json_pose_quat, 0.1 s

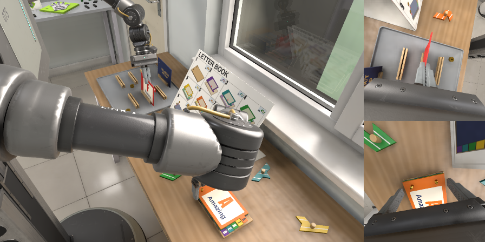R 513 -175 34, -1 1 -100, 98 18 -1, 110. L 449 398 101, -2 -45 -89, -98 -17 10, 1. Base. Camera 271 -577 730, 25 70 -67, 94 -33 0
{"right": {"position": [0.513, -0.175, 0.034], "rotation": [0.006, -0.642, -0.767, -0.001], "gripper": 0.110}, "left": {"position": [0.449, 0.398, 0.101], "rotation": [0.184, 0.751, -0.618, 0.140], "gripper": 0.001}, "base": [0.000, 0.000, 0.000]}

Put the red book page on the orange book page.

{"right": {"position": [0.513, -0.174, 0.056], "rotation": [0.006, -0.642, -0.767, -0.002]}, "left": {"position": [0.451, 0.398, 0.115], "rotation": [0.185, 0.751, -0.618, 0.139], "gripper": 0.000}}
